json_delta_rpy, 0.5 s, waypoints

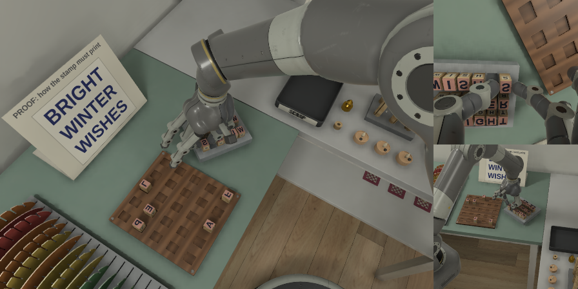R 658 57 53, 1 7 -100, 8 99 7, 17, tips 0 -21 175, 30 96 175, 0 19 178, -30 96 175. Camera 310 263 749, 40 -28 -87, -51 -86 5

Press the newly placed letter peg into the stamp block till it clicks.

{"arm": {"position": {"x": -0.2, "y": 0.2, "z": 17.2}, "rotation": {"roll": 0.0, "pitch": 0.5, "yaw": 0.0}, "grip": 0.16, "thumb": {"thumb_x": 0.0, "thumb_y": -2.5, "thumb_z": -0.1}, "index": {"index_x": 0.0, "index_y": 19.5, "index_z": -11.4}, "middle": {"middle_x": 0.0, "middle_y": 3.9, "middle_z": 0.1}, "ring": {"ring_x": 0.0, "ring_y": 20.3, "ring_z": -11.5}}}
